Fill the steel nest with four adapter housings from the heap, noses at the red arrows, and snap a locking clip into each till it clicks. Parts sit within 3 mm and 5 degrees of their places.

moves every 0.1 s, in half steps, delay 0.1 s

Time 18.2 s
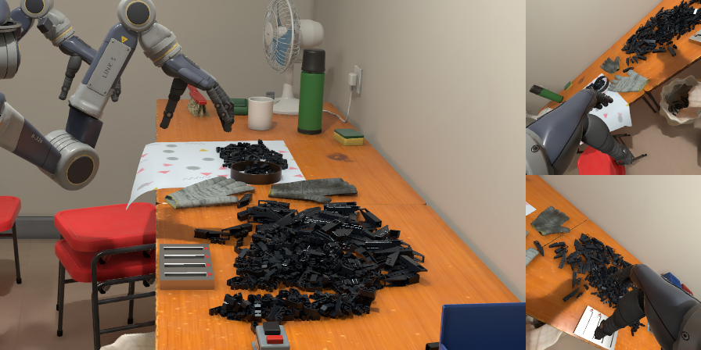C516 R469586648500600500599500512096t515488623i521606624m504606625r487607622l472604602e411602630 L402593734500600500401500488096t515512623i521394624m504394625r487393622l472396602e322596737

hold
hold
hold
Li498500500m500512501r500507501l500501500
Li496500500m500543488r500533498l502518507
Li495500500m501559464r502561474l505549500
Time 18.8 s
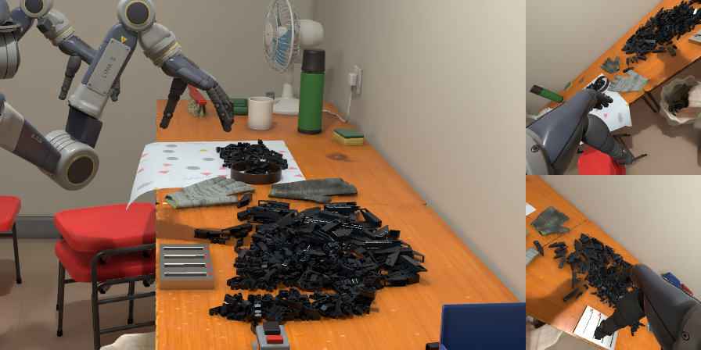C516 R469586648500600500599500512096t515488623i521606624m504606625r487607622l472604602e411602630 L402593734500600500401500488094t515512623i519394624m504410625r487404623l472400604e322596737

Lm502545454r502555453l507563475
Li498500500m502520465r504532452l505544455
Lr502506471l503516461
Lm501502493r500501491l501501481
Lm500501495r500500494l501500493
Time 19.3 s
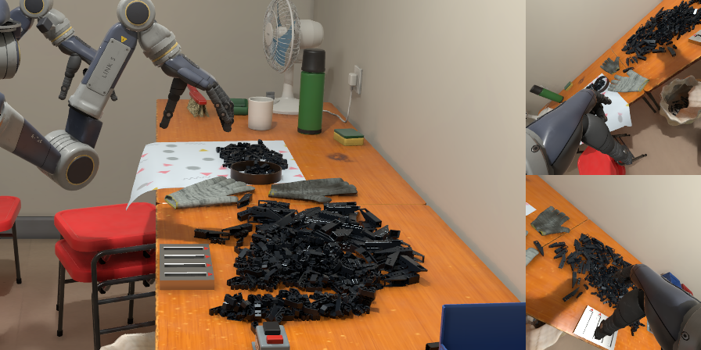C516 R469586648500600500599500512096t515488623i521606624m504606625r487607622l472604602e411602630 L402593734500600500401500488072t515512623i516395624m506456578r490459570l478461564e322596737

Ll501500495
Ri498500500m500488501r500494501l500499500 Lr500500498l501500498
Ri496500500m500457488r500467498l502482507 Lr500500499l500500499
Ri495500500m502441464r502438474l505451500
Rm502455454r502444453l507437475
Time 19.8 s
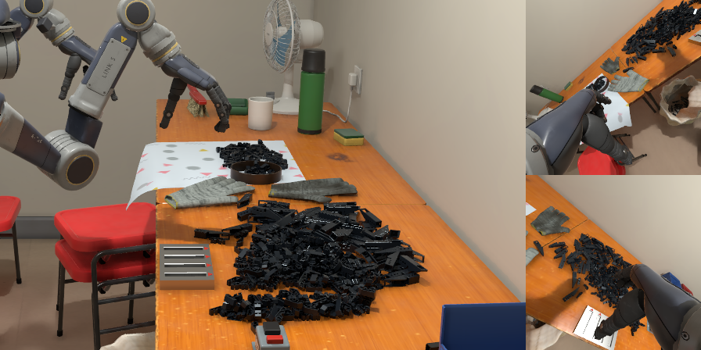C516 R469586648500600500599500512082t515488623i517606624m504564613r487571618l474583609e411602630 L402593734500600500401500488071t515512623i516395624m506457574r490460566l479461560e322596737

Ri498500500m502480465r503468451l505456455
Rl503483458
Rm500498493r500499491l500499479
Rm500499495r501500498l501500496
Rr501500498l501500498
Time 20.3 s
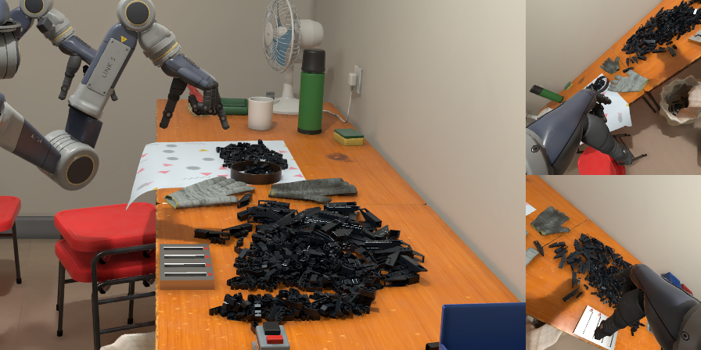C516 R469586648500600500599500512072t515488623i516605624m506543576r490539570l478538562e411602630 L402593734500600500401500488071t515512623i516395624m506457574r490460566l479461560e322596737

R500498496
R504498491499496498500r500500498
R509498485497494495500r500500498
R515498479494492494500l500501499e519506481
R519498474492490495500r500501499e527506474
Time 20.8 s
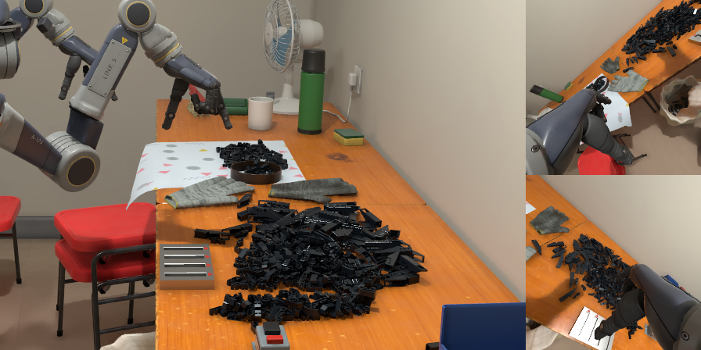C516 R472586645503600497599498516072t515488623i516605624m506543574r491539567l479539560e414603628 L402593734500600500401500488071t515512623i516395624m506457574r490460566l479461560e322596737

R522498468491488494500e528508469
R525498461490486492500e527510464
R527498456488484491500e530510458
R529500452487482489500e532512452
R530502446485480491500e530514446
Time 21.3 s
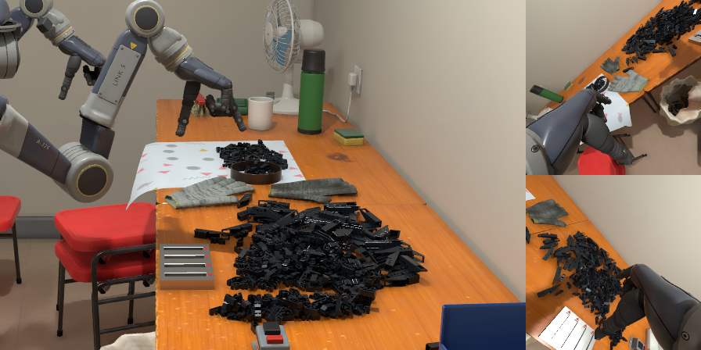C516 R479585636510599488596493528072t515488623i516605624m506543574r491540567l479539559e420605620 L402593734500600500401500488071t515512623i516395624m506457574r490460566l479461560e322596737

R529504440482478490500e532512441
R529504436479476489500e529514433
R526508432476474491500e526514428
R524510429474472492500e521514424
R521514426474470492500e515516418
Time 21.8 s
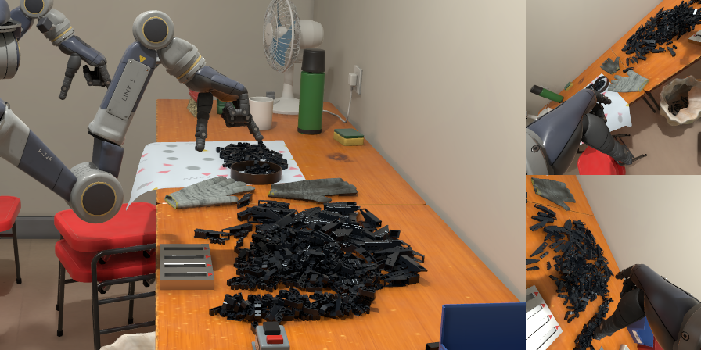C516 R488587616525592471584494553072t515488623i516605624m506543574r491540567l479539559e429609599 L402593734500600500401500488071t515512623i516395624m506457574r490460566l479461560e322596737

R515518425473470493500e509516415
R511520423472468496500e501516413
R505524424473466498500e493516413
R501528425473466498500e486516412
R495532426474466500500e479516412
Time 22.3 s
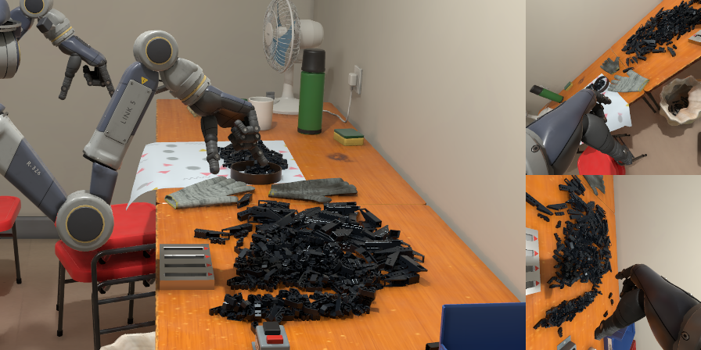C516 R492593596540581458564509576072t515488623i516605624m506543574r491540567l479539559e429614575 L402593734500600500401500488071t515512623i516395624m506457574r490460566l479461560e322596737

R489534429478466502500e471514415
R484540435483470506500e465512420
R480544440492476510500e460510424
R476546442500482512500e458508427
R471546445507488515500e454508432
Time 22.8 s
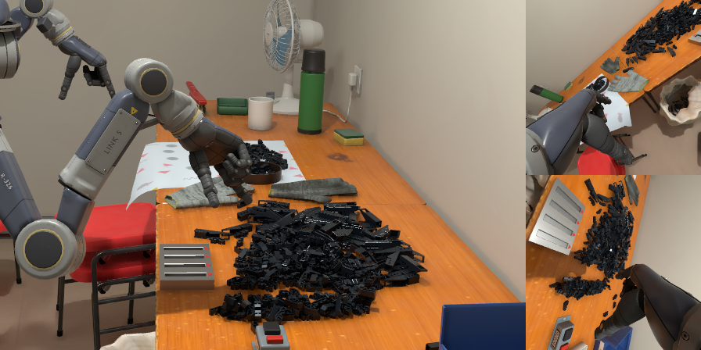C516 R488604578546579459541522588072t515488623i516605624m506543574r491540567l479539559e419617553 L402593734500600500401500488071t515512623i516395624m506457574r490460566l479461560e322596737

R467546450509490515500e449506440
R465544454512492516500e446504446
R461542459514494515500e445504452
R456540463516494514500e442506458
R455536469517494513500e443506464
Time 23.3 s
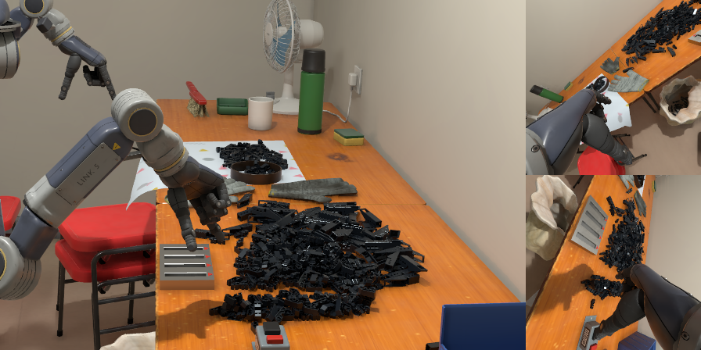C516 R478617567537588471532517593072t515488623i516605624m506543574r491540567l479539559e403619539 L402593734500600500401500488071t515512623i516395624m506457574r490460566l479461560e322596737

R456530473519496512500e445504471
R458526477521498511500e445502475
R461522482520498509500e448502480
R463518485519500507500e452502487
R465514489519500507500e456502489
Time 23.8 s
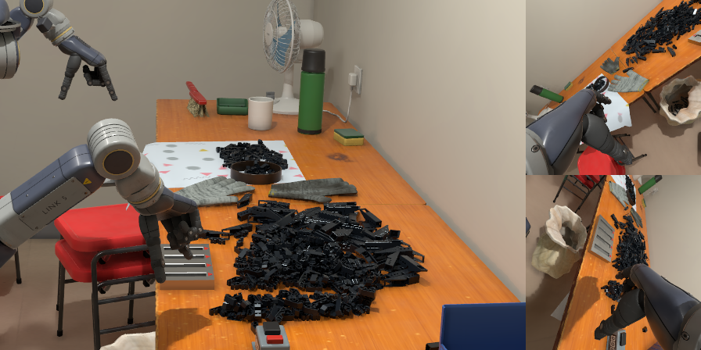C516 R467624562530595489528502596072t515488623i516605624m506543574r491540567l479539559e389621533 L402593734500600500401500488071t515512623i516395624m506457574r490460566l479461560e322596737

R467510492518500506500e460502492
R471508494516500504500e465504496
R475506494514500503500e470502497
R481504495511502503500e475500497
R485502498510502501500e480500498
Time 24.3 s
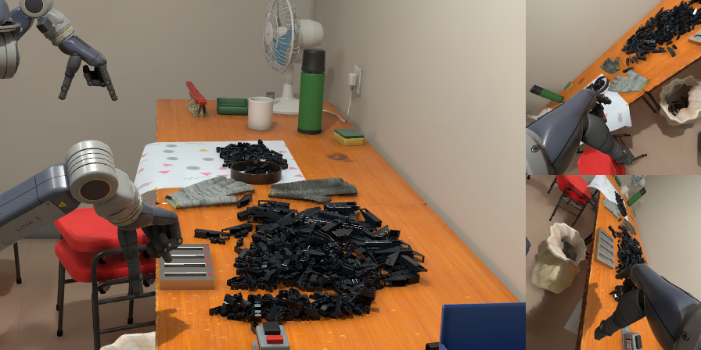C516 R460627561526597502529491595072t515488623i516605624m506543574r491540567l479539559e380621532 L402593734500600500401500488071t515512623i516395624m506457574r490460566l479461560e322596737

R487500498507500500500e486502499
R492500498505500501500e491500501
R495500499e496500500
hold
hold
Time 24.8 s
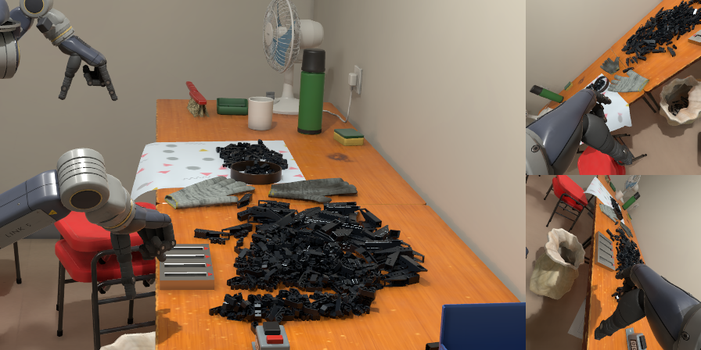C516 R458627561525597506529486595072t515488623i516605624m506543574r491540567l479539559e377621532 L402593734500600500401500488071t515512623i516395624m506457574r490460566l479461560e322596737

hold
hold
hold
hold
R497498499
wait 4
L497502499498500501500
L497508499496498500500
L496516500494496501500
L496524500491494501500
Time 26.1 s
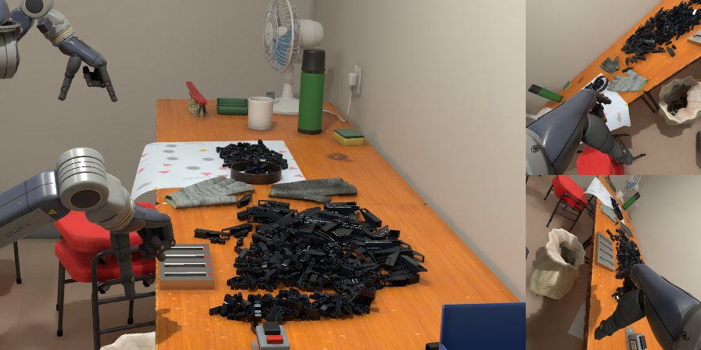C516 R458627561525597506529486595072t515488623i516605624m506543574r491540567l479539559e377621531 L401594734499600498401499488071t515512623i516395624m506457574r490460566l479461560e322596737

L496530500488494503500
L495536499483494503500
L495544496482492504500
L496550493480492505500
L497556488477492505500
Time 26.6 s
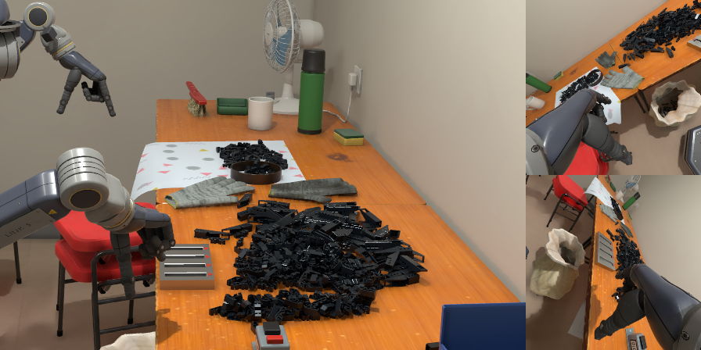C516 R458627561525597506529486595072t515488623i516605624m506543574r491540567l479539559e377621531 L401603733497599485402494482071t515512623i516395624m506457574r490460566l479461560e321604731

L500560481474492504500
L502564473473492505500
L505566466473492505500
L510568459471494506500
L515568448470496504500
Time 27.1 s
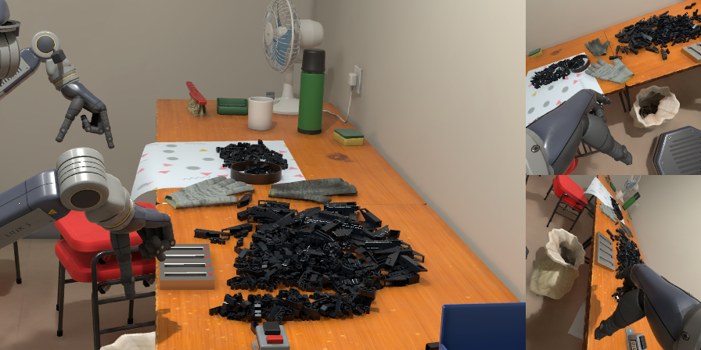C516 R458627561525597506529486595072t515488623i516605624m506543574r491540567l479539559e377621531 L402622725495591458404484477071t515512623i516395624m506457574r490460566l479461560e323618716

L523564439469498503500e529550436
L531558432471500502500e537550435
L539552422472504501500e543544436
L547542415471506499500e549540435
L555530410472506496500e556536435
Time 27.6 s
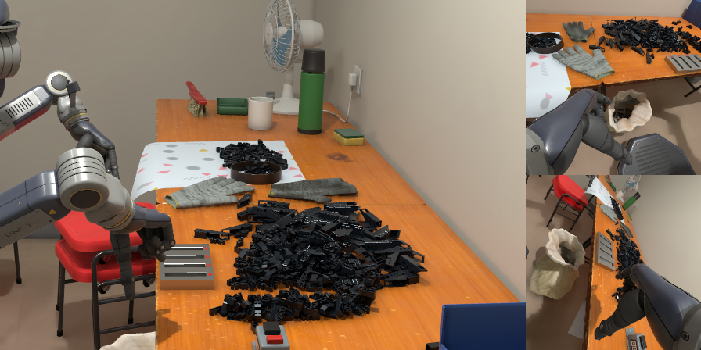C516 R458627561525597506529486595072t515488623i516605624m506543574r491540567l479539559e377621531 L410637705492574434404476484071t515512623i516395624m506457574r490460566l479461560e333631698

L565518406475508494500e562532436
L571506405481512493500e571528440
L575496405485514491500e579522445
L577488408491516489500e580514451
L574484415499518491500
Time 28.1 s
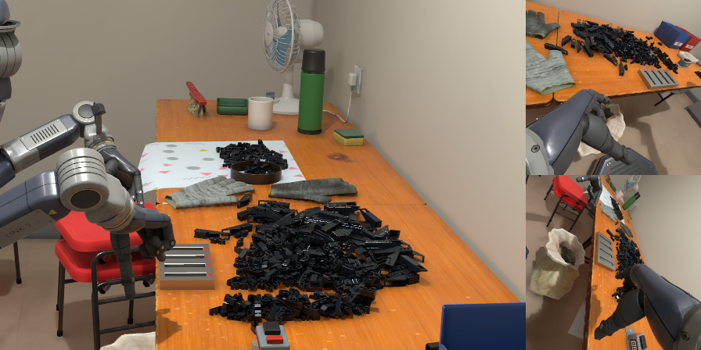C516 R458627561525597506529486595072t515488623i516605624m506543574r491540567l479539559e377621531 L427640681489561421402479497071t515512623i516395624m506457574r490460566l479461560e348637684

L566486424507518493500
L557492432516516495500e561498481
L551498441521516496500e552496494
R498498501 L545502454526514496500e550496497
L540504459532514495500e548494499
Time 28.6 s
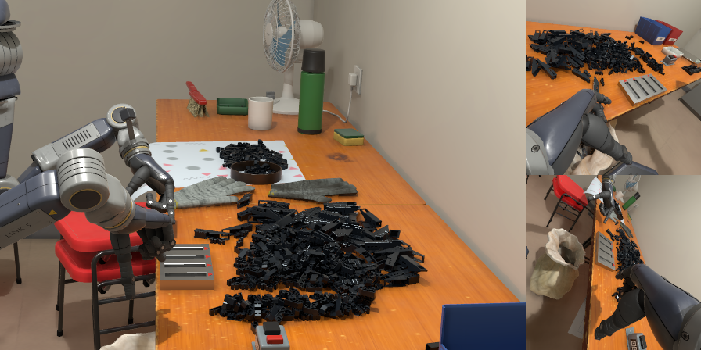C516 R458627561525597506529486595072t515488623i516605624m506543574r491540567l479539559e377621532 L445638661480568430402483512071t515512623i516395624m506457574r490460566l479461560e368637677

L538504467535514495500e545492501
L536502475535512492500e544490503
L536498483539510490500e541492505
L536494490539508488500e540490508
L536492494538506489500e540488511
